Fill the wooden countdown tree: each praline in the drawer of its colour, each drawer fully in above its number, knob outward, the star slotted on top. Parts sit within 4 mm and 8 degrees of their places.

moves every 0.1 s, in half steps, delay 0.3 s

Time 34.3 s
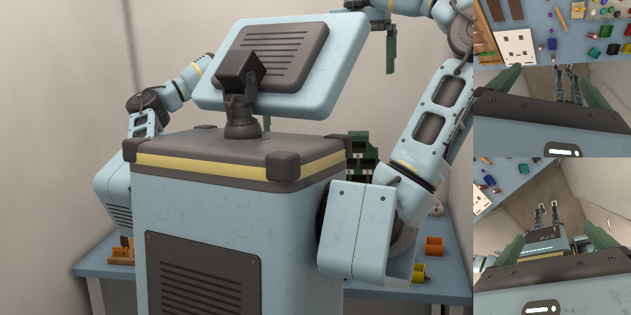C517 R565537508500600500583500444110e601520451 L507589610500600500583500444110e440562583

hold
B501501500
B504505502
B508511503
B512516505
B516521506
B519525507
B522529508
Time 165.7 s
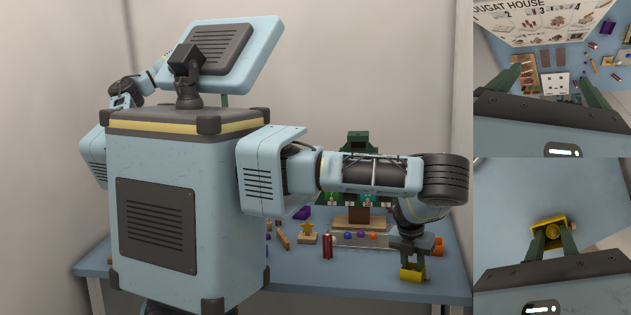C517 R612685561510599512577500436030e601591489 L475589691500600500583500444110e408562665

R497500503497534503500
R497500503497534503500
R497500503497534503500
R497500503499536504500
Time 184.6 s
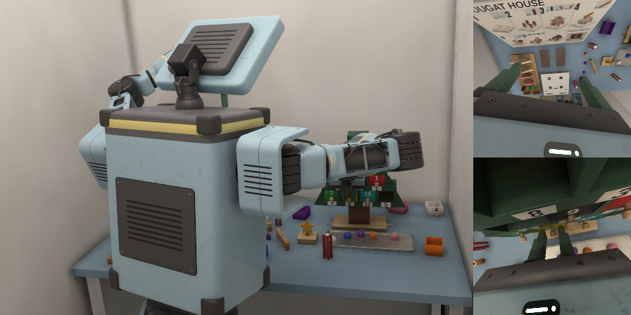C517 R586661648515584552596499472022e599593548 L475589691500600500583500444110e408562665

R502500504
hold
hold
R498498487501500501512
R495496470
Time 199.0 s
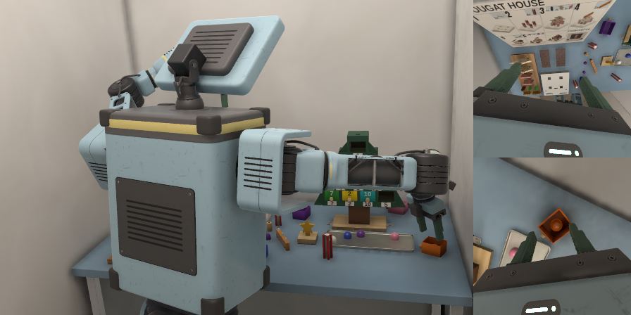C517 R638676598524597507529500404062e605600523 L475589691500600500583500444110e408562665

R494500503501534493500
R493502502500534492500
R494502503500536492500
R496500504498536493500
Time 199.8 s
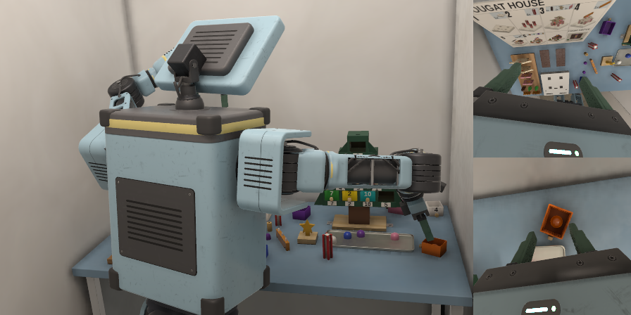C517 R636676599535593492476500403062e603601532 L475589691500600500583500444110e408562665

R494500503497532494500
R494500503497532494500
R496500502497528494500
R499502501497522494500
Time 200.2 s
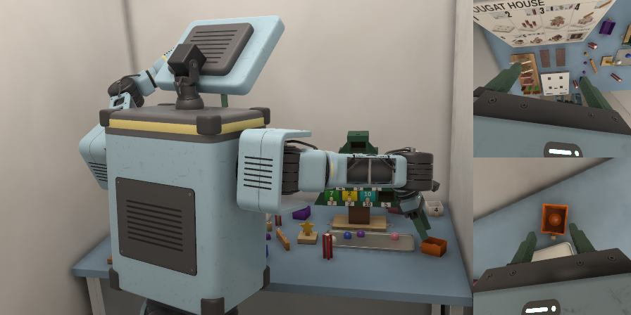C517 R635676600536591480452500412062e601603540 L475589691500600500583500444110e408562665

R500512500497516497500
R503524497499510499500
R504534493
R505538491499502499500
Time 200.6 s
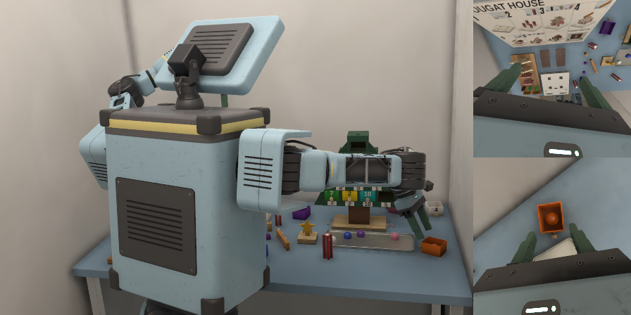C517 R634677601534590472436500423062e599604545 L475589691500600500583500444110e408562665

R504534493
R503524497
R500514500
hold
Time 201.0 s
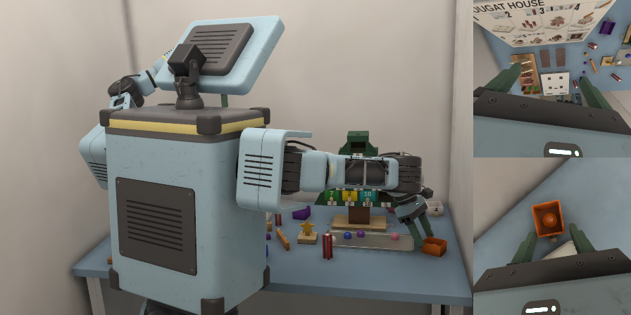C517 R635684599534589469433500426062e597608546 L475589691500600500583500444110e408562665

hold
hold
R500500500501500501495
hold
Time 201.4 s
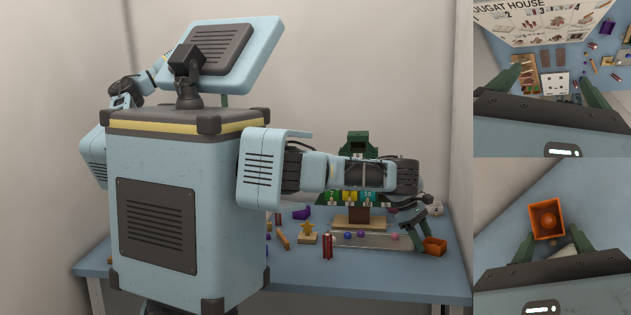C517 R635686599534589469433500425062e597609547 L475589691500600500583500444110e408562665

R500500500500500500495
hold
R500500500500500500495
hold
R500500500500500500495
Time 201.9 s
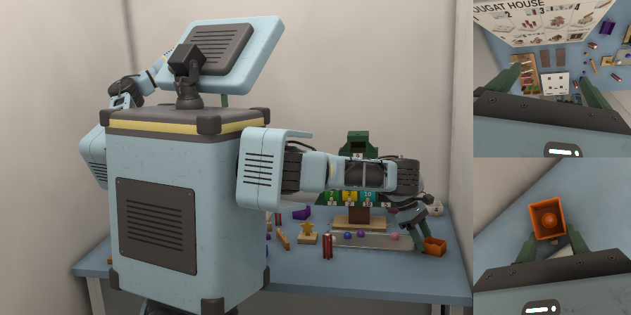C517 R635686599534589470433500425052e597609547 L475589691500600500583500444110e408562665

hold
R500500500500500500495
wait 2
R500484500
R501466501
R503452503
R501448501500498500500
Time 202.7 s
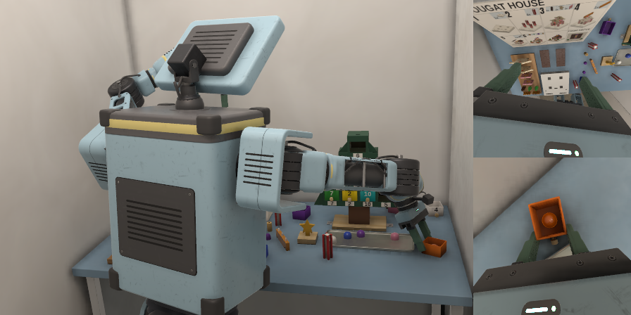C517 R635686599534589470433500425049e597609546 L475589691500600500583500444110e408562665

R497450503500490500500e511468488
R493460504499482499500
R489474506500476500500
R485488508499470501500
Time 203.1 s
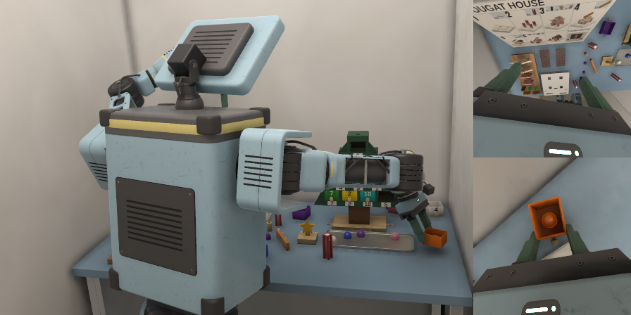C517 R635676600534589471435500424049e600603544 L475589691500600500583500444110e408562665

R485492510500466500500
R485492513500464500500
R485492513500464500500
R483492512500464500500
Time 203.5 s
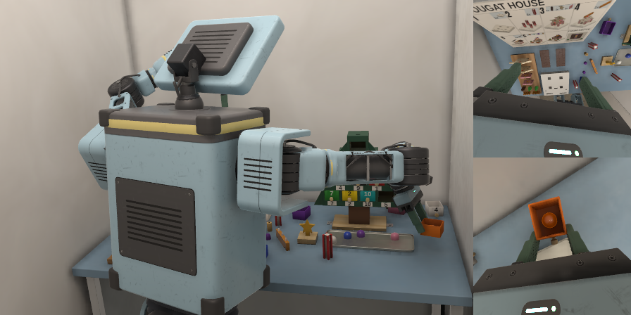C517 R633671601539589477451500413049e601600539 L475589691500600500583500444110e408562665

R483492512500464500500
R485492510500464500500
R482494510500464500500
R482492510500464500500
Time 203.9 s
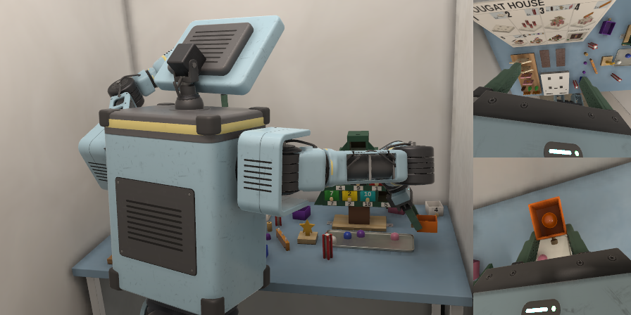C517 R629669604544589489476500403049e603598535 L475589691500600500583500444110e408562665

R483492512500464500500
R483492512500464500500
R483492512500464500500
R483492512500464500500
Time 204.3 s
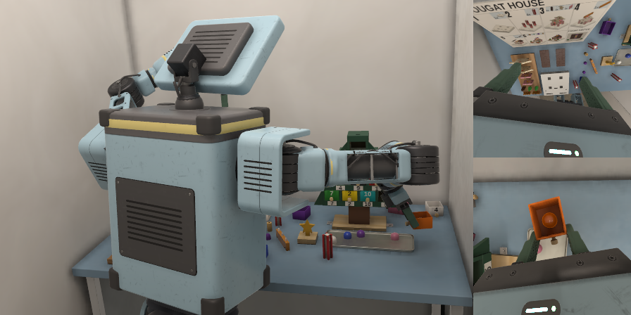C517 R625668606546589501503500400049e604596531 L475589691500600500583500444110e408562665

R483494512500464500500
R483494512500464500500
R483492512500462500500
R485490510501462501500
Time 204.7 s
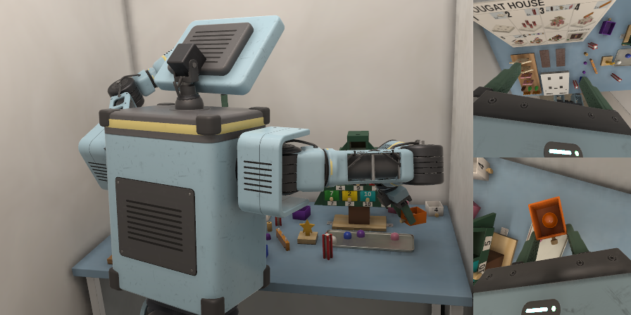C517 R622666609544589514530500405049e605595527 L475589691500600500583500444110e408562665

R486490512501464501500
R485492513500464500500
R482492513500464500500
R482492510500464500500e502488489
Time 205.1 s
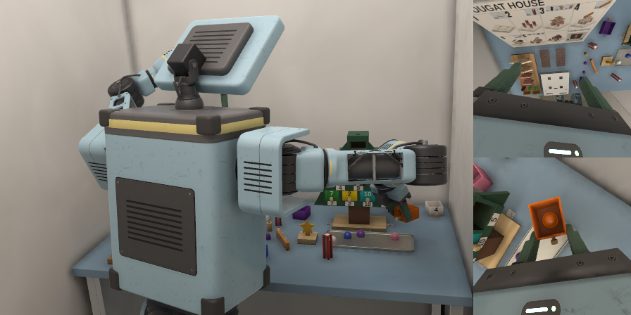C517 R618664611538589525555500417049e605594523 L475589691500600500583500444110e408562665

R482492510500464500500
R483492512500464500500
R483492512500464500500
R485494510500466500500
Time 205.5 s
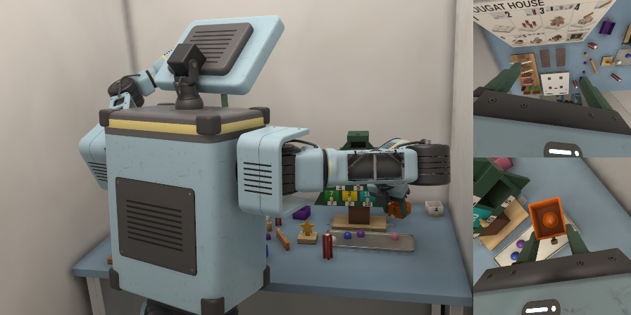C517 R615663614530589535576500435049e606592521 L475589691500600500583500444110e408562665

R485496510500470500500
R488496513501472501500
R494496521500476500500
R500498533500482500500
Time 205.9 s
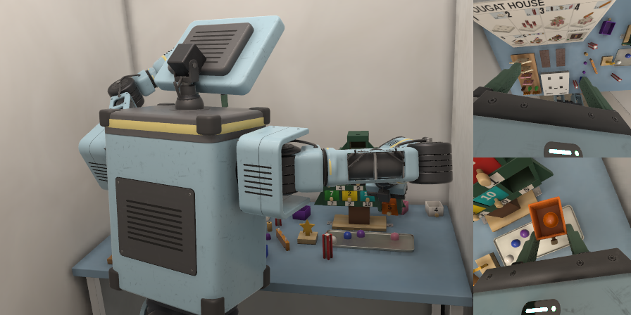C517 R611661616520589541590500457049e606592520 L475589691500600500583500444110e408562665

R505500538
R510500537
R508500529501500499500
R506502522
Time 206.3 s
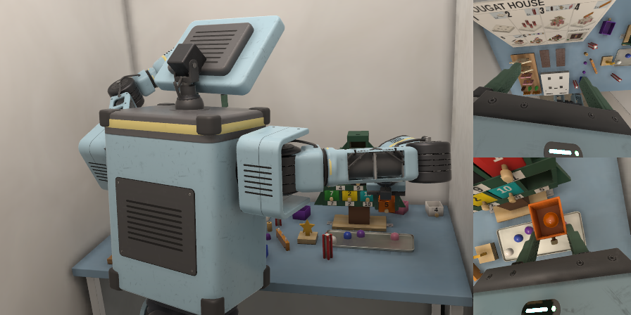C517 R610661622513589544596500471049e605592524 L475589691500600500583500444110e408562665

R505502513
hold
hold
hold
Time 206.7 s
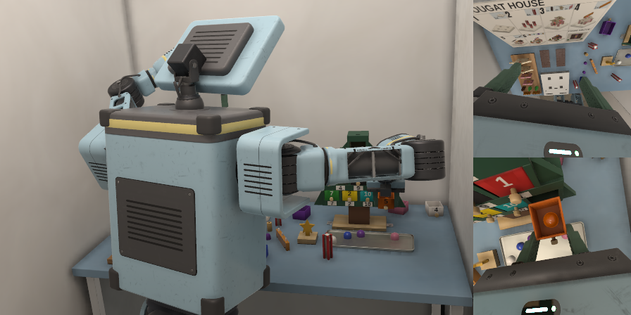C517 R612661628513589544596500471049e605593529 L475589691500600500583500444110e408562665

R501502501
R500504506499500501500
R502504510
R503502511
R505500513
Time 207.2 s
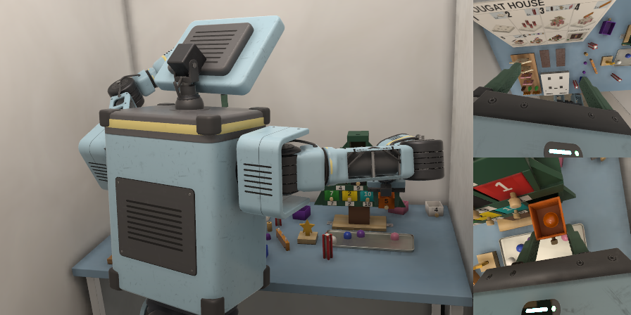C517 R612661628513589544596500471049e605593530 L475589691500600500583500444110e408562665

R500500500
hold
hold
hold
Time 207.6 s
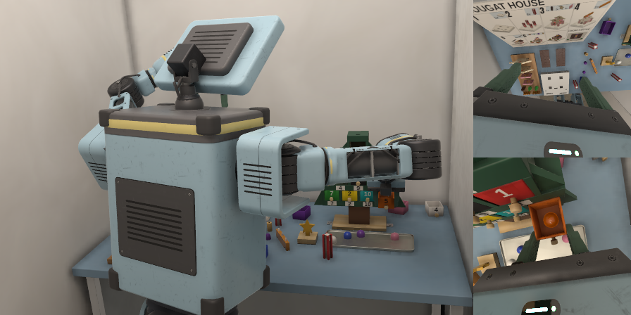C517 R612661630513589544596500471049e604593531 L475589691500600500583500444110e408562665

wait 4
R497498497500498500500
R497498500
R500498506
R503500511
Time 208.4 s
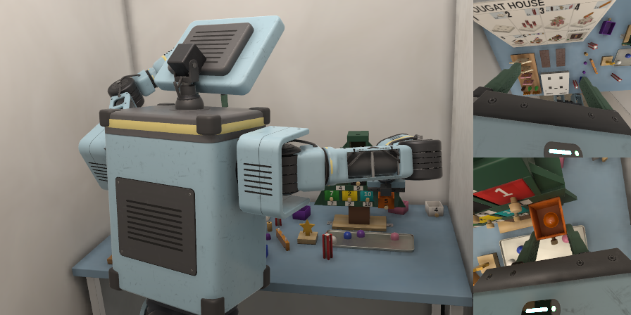C517 R612662630513589544596500471049e604593531 L475589691500600500583500444110e408562665

R502500513
R502500510
R502500510
R503500511
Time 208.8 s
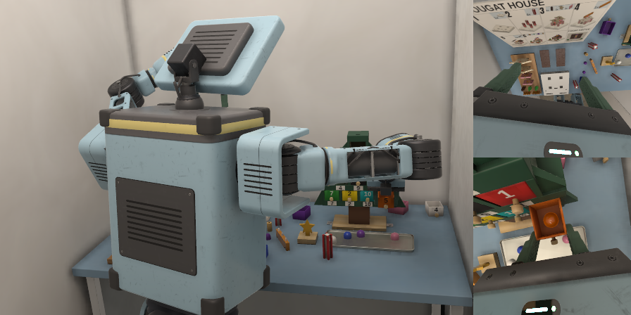C517 R613661631513589544596500472049e604593532 L475589691500600500583500444110e408562665

R502500513
R502500513
R502500513
R503500511
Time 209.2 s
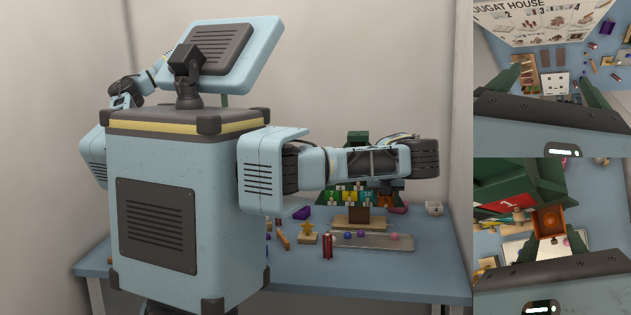C517 R613661633513589544596500472049e604594535 L475589691500600500583500444110e408562665

R503500511
R503500511
R502498510
R502498510
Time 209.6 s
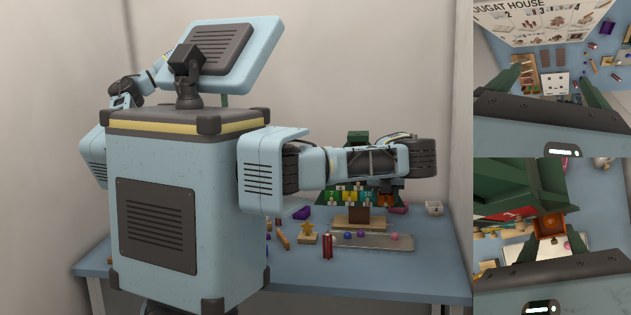C517 R614661636513589544596500472049e603594537 L475589691500600500583500444110e408562665

R502498510
R502500507
R502500504
hold
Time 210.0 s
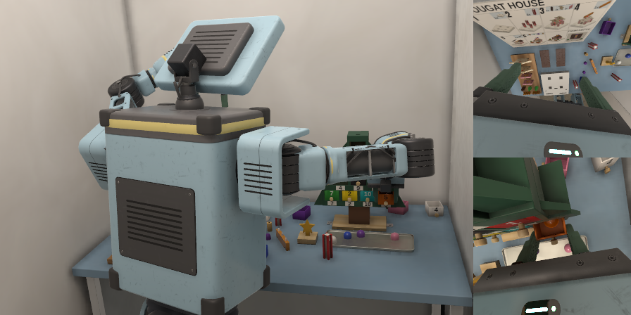C517 R614661638513589544596500472049e602594539 L475589691500600500583500444110e408562665

hold
R499500499500500500514
R499500499500500500507
hold
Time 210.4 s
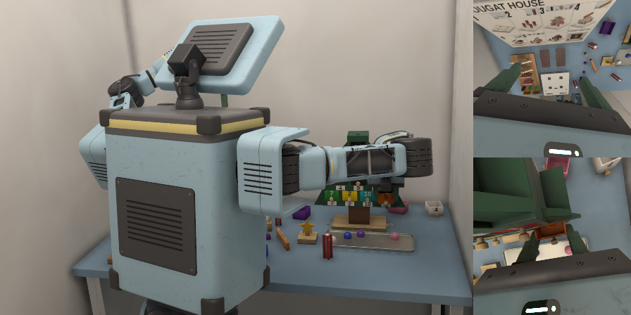C517 R615661639513589544596500472049e602594540 L475589691500600500583500444110e408562665

hold
hold
R500500497503500500500
R497500489507500498500
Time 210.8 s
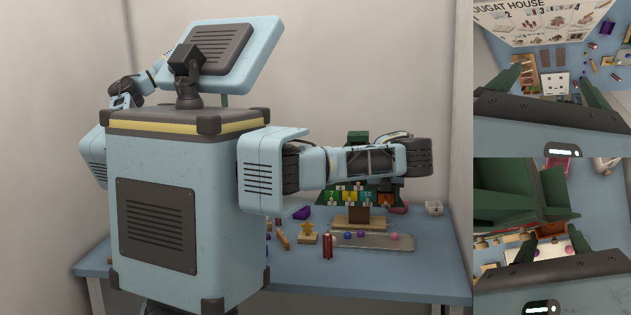C517 R614661638513589544596500472056e602594539 L475589691500600500583500444110e408562665

R495502485508500497500
R497502483508500497500
R497502486507500498500
R497500486507500498500
R498500490507500498500
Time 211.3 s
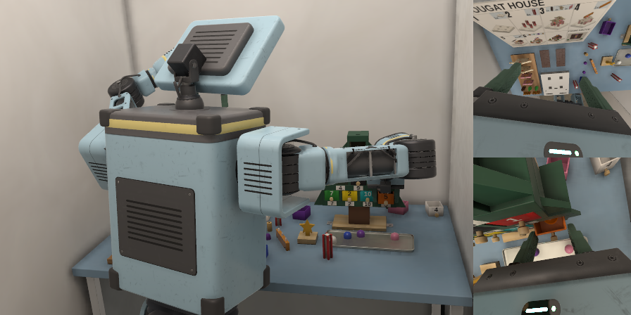C517 R614661636514587548596500472056e604595534 L475589691500600500583500444110e408562665

R500500494
hold
hold
R500500500500500500495
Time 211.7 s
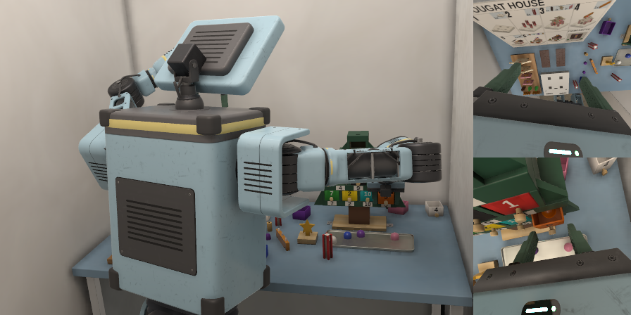C517 R613662633515584552596500472056e604595530 L475589691500600500583500444110e408562665

hold
R500500500500500500495
hold
R500500500500500500495
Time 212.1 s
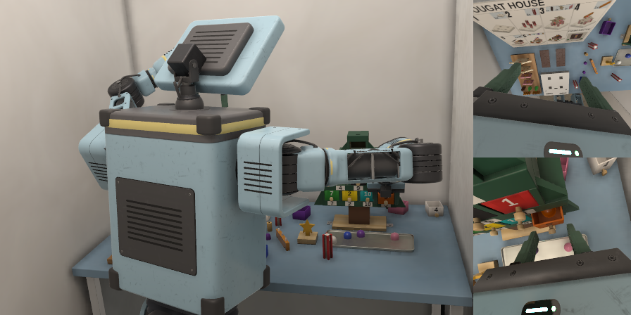C517 R613661634515584552596500472051e604595530 L475589691500600500583500444110e408562665

hold
R500500500500500500495
hold
R500500500500500500495
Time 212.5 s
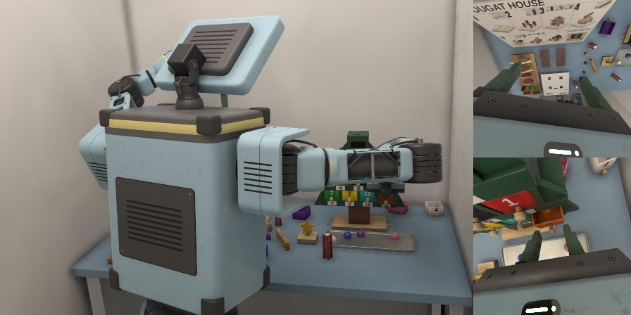C517 R613661633515584552596500472041e604595530 L475589691500600500583500444110e408562665

hold
R500500500500500500495
hold
R500500500500500500496
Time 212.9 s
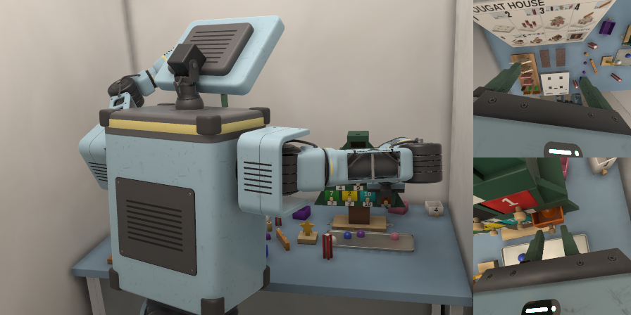C517 R613661633515584552596500472031e604595530 L475589691500600500583500444110e408562665

hold
hold
R502500504
R502500507
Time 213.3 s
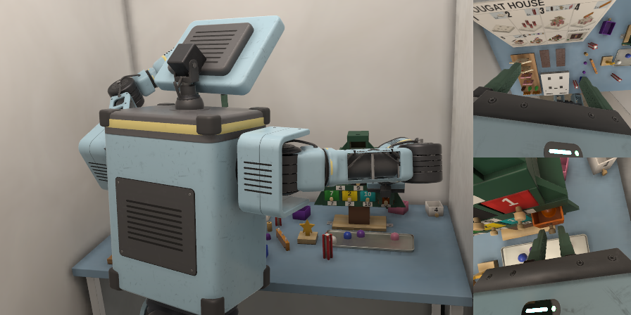C517 R613661633515584552596500472022e604595530 L475589691500600500583500444110e408562665

R502500510
R502500510
R503500511
R505500510
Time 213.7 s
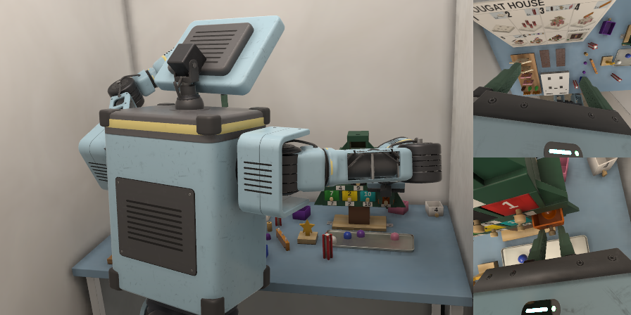C517 R614661635515584552596500472022e604595531 L475589691500600500583500444110e408562665

R505500510
R502500510
R502500510
R503500508
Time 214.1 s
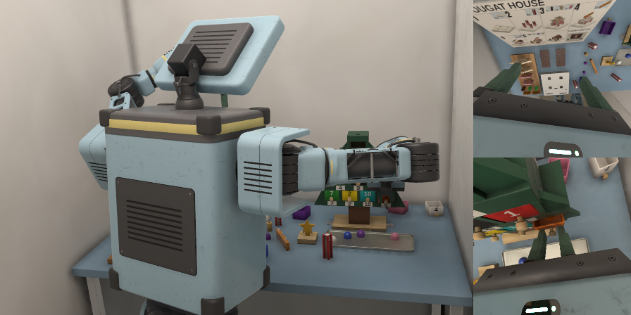C517 R614661637515584552596500472022e604595534 L475589691500600500583500444110e408562665

R503500508
hold
R502500504
R500500503
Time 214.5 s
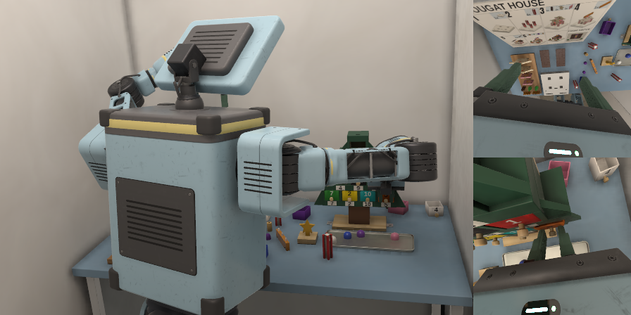C517 R615661639515584552596500472022e603596535 L475589691500600500583500444110e408562665

R500500503
R500502503
R500502503
R500500506
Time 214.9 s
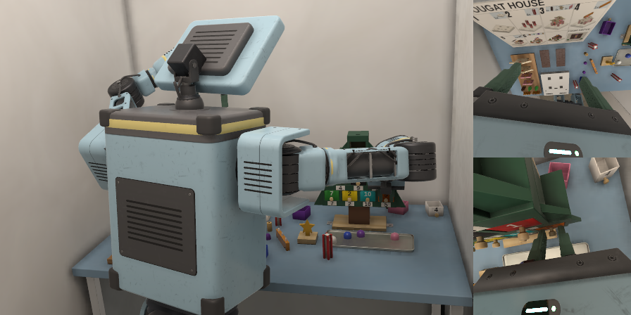C517 R615661640515584552596500472022e603596536 L475589691500600500583500444110e408562665

hold
R500500500
hold
hold
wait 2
